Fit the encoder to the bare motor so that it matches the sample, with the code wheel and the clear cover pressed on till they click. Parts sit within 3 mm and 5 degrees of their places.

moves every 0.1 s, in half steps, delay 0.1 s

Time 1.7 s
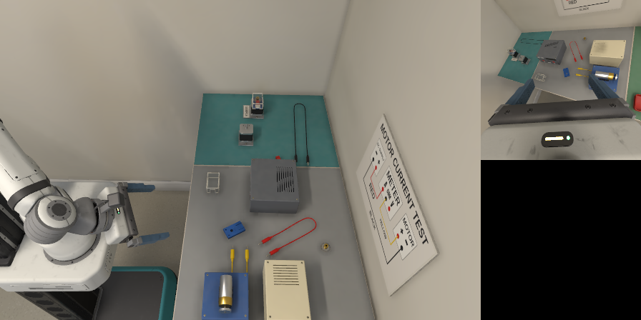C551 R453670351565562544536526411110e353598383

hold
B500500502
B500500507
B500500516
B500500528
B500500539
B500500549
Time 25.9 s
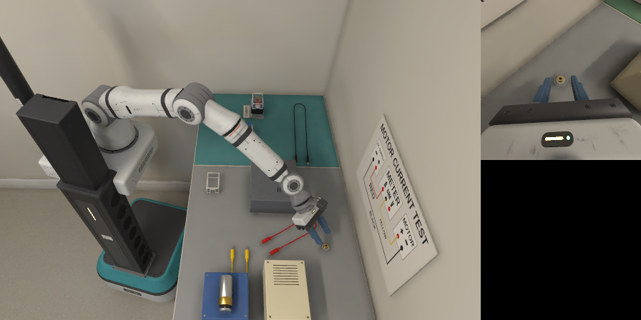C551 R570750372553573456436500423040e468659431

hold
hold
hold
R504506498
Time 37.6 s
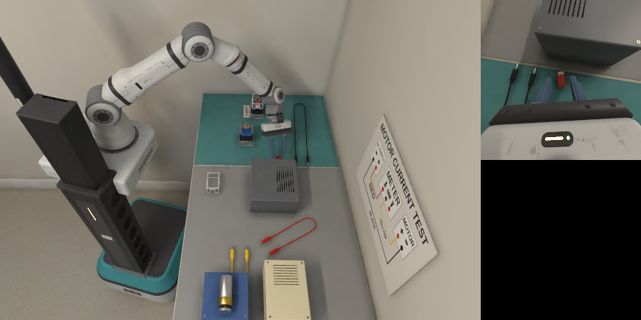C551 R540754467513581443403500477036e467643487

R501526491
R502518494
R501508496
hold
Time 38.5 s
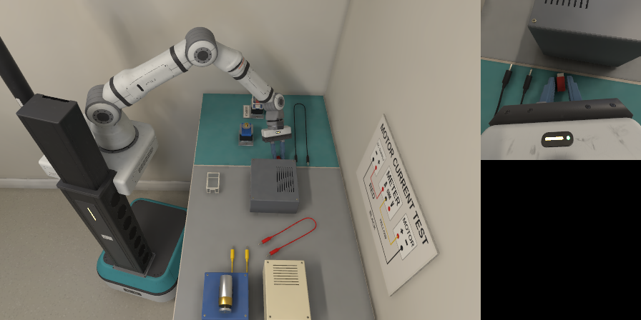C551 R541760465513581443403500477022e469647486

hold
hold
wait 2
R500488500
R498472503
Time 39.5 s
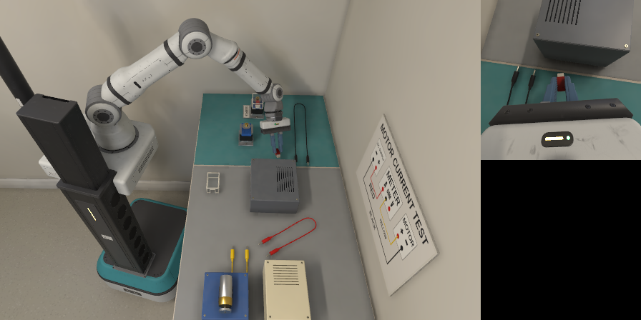C551 R538748467513581443402501480015e465640487

R432430567501516498500
R425442574502518501500
R418460577500518503500
R415472577500518503500
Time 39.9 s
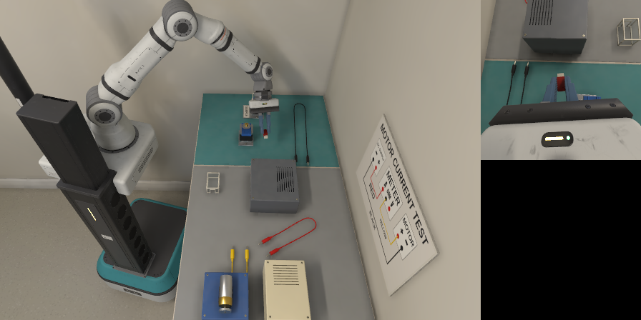C551 R524735481508582443400503491015e454628492

R420492573498516503500
R432506564497514505500
R455520542
R478522521500504503500
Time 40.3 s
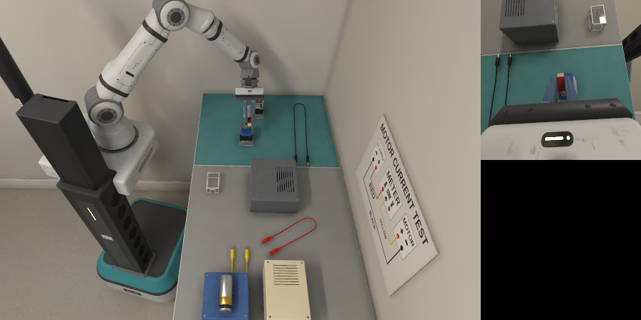C551 R509734495500581441400501501015e447624500

R491516506
hold
hold
hold
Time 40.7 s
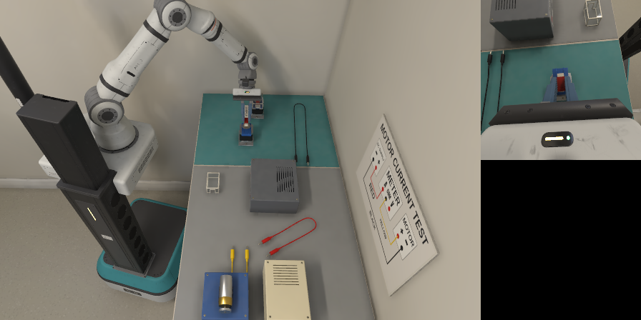C551 R507736496499581441400500502015e447625502

R500502493500500497500
R500504486
R500506473500500493500
R500508463500500490500
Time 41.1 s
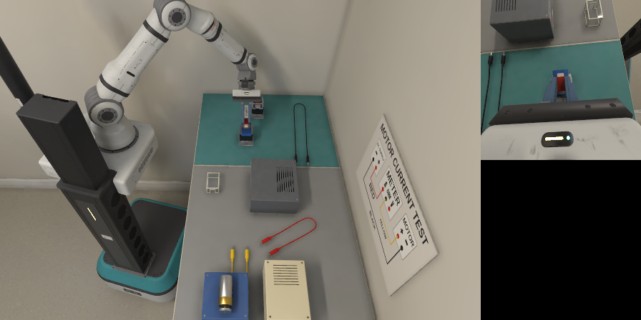C551 R507737495500581441400501502015e447625501

R499506467
R500506476499500494500
R502510484498500489500
R501514488499500484500
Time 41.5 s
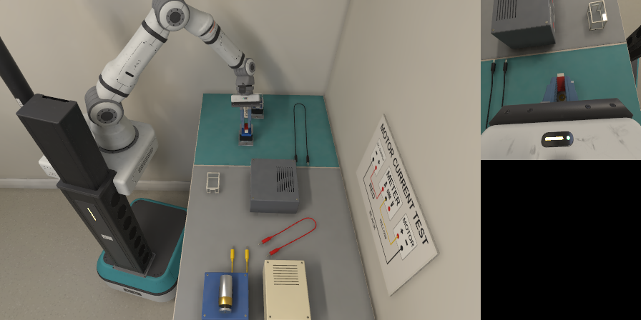C551 R507738488505581441400507502015e447623499

R499512494501498488500
R501512498
R503514500
R500514500
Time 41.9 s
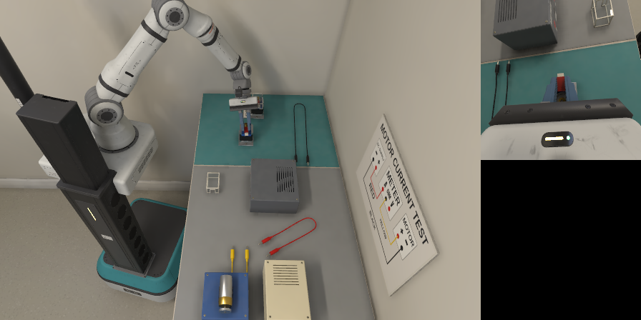C551 R507741487511580441401514501015e447623498

R494508501
R490508500500500503500
R493508500500502514500
R500506500500502524500
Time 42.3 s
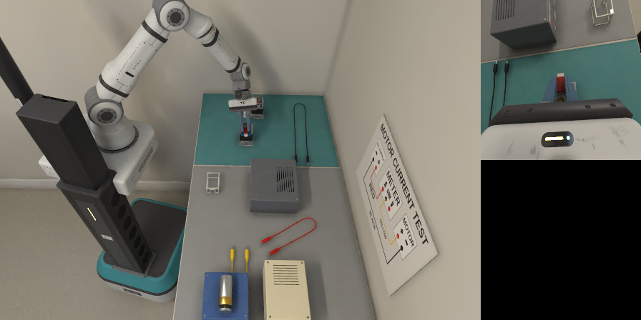C551 R506742487511580441401514501015e447624499

R503506500501500523500
R506508499501500513500
hold
hold
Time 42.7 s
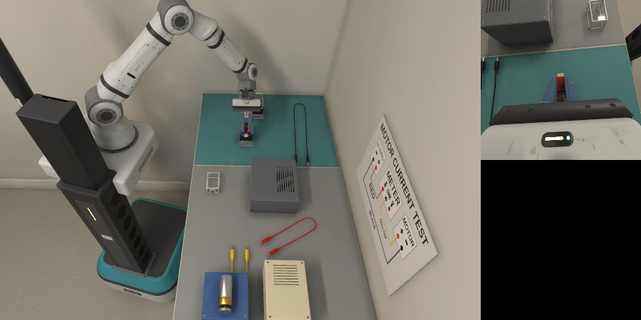C551 R507743488499581441400500502015e451627499

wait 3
R502506501
R501504506
R501504508
R502502511
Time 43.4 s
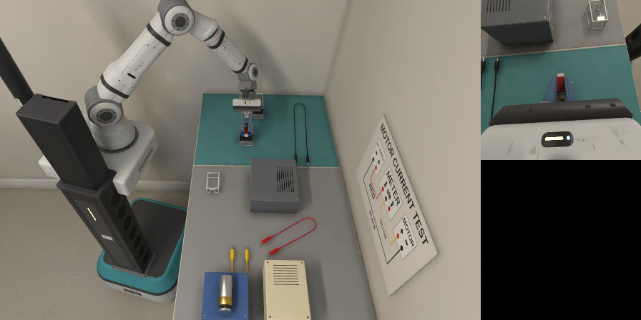C551 R507743488499581441400500502015e451627499

R500502510
R500502507
R499502504
hold
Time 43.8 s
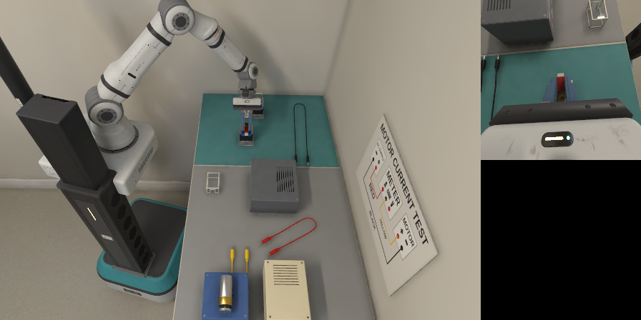C551 R507742489499581441400500502015e451627500

hold
R500500503502500501516
R499500502
R500500500
hold
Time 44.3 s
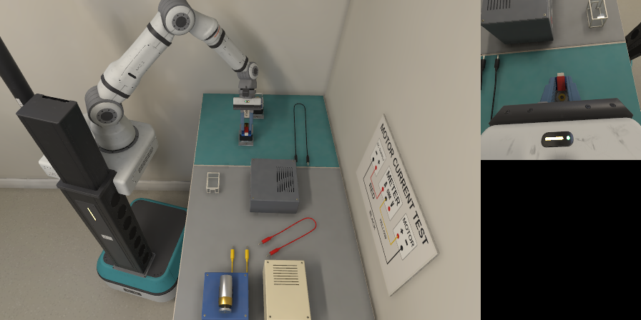C551 R507743490499581441400500502025e451627500

hold
hold
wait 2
R498490499
R496478495500498500539
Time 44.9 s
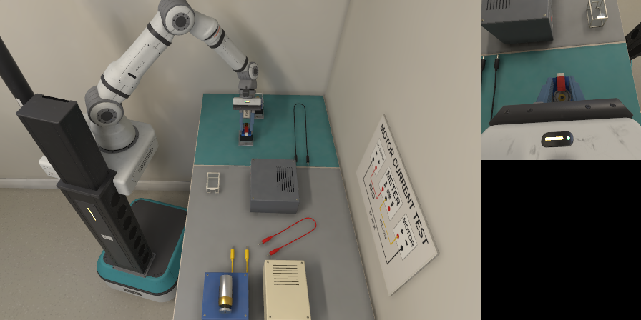C551 R507743489499581441400500502031e451627499

R486464478498498499500
R474460457496496499500
R460472432496496499500
R447490415497494500500
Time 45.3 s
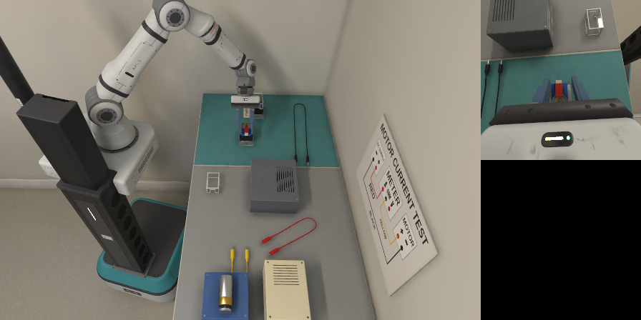C551 R505737485500580440400500500047e446622496

R442506406497496500500
R442516406497496500500
R444524410499498502500
R444530410
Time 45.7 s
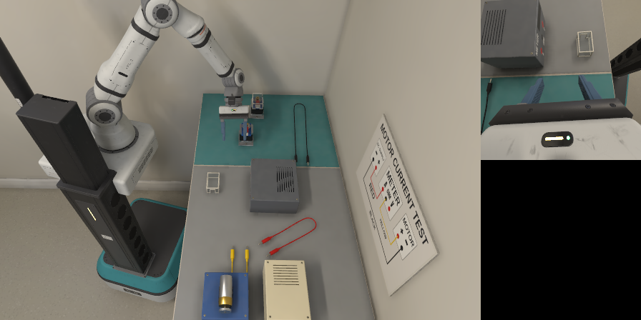C551 R495736469502579439400501497070e441615488

R443534412502502501500
R443538415502504501500
R450536425503504500500
R459534436503504500500
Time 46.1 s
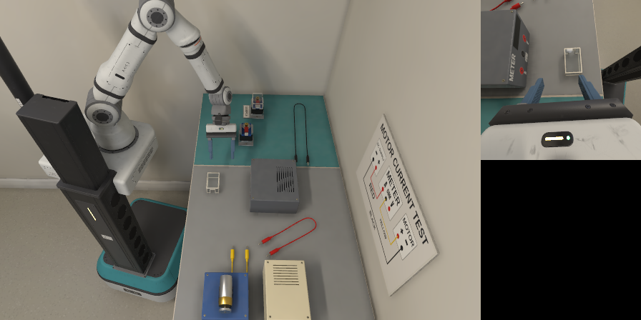C551 R482744449501580439400500498070e442614479

R472526457503504500500
R483520476
R494510491
R498502496500502500500
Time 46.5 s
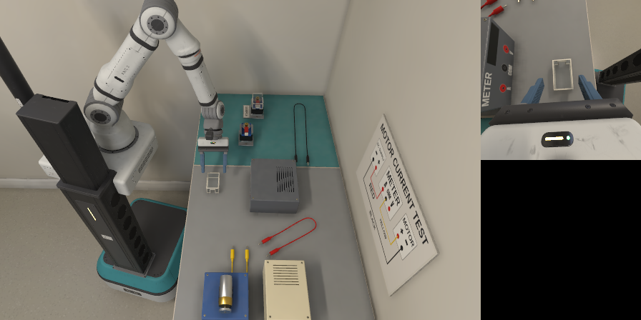C551 R475750439500581441400500500070e444615473

hold
hold
R501504498
R499510494
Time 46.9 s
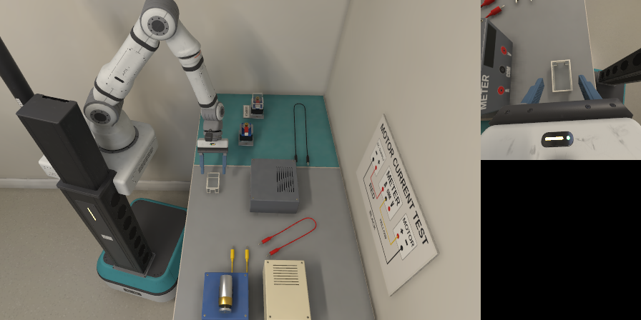C551 R475750439499581441400500501070e444616472

R498518489
R497526483
R498530482
R498530482500502500484
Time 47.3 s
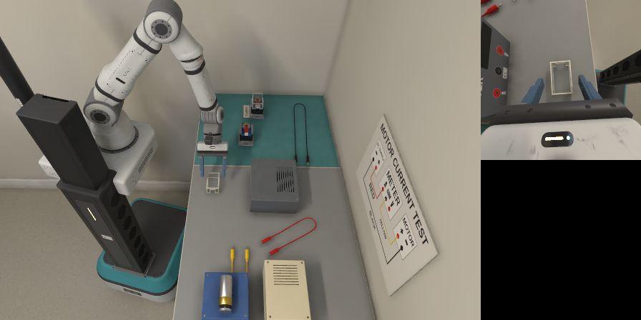C551 R475753437499581441400500501070e447618471

R498522486
R497514490
R499506494
hold
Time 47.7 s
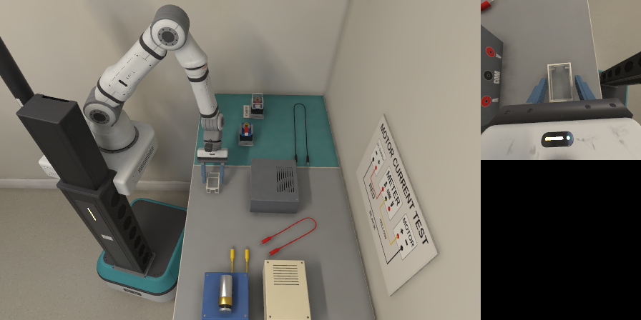C551 R475758434499581441400500502054e451622469

hold
R502500501500500500460
R500500500500500500460
R500500500500500500460
hold
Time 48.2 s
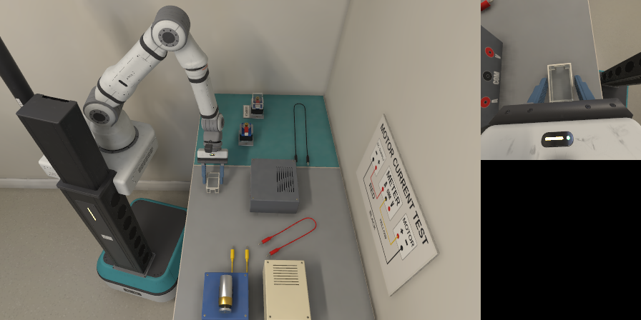C551 R475758434499581441400500502054e451622469

R499498502500500500460
R499498502500500500490
R500500500500500500490
R500500500500500500490
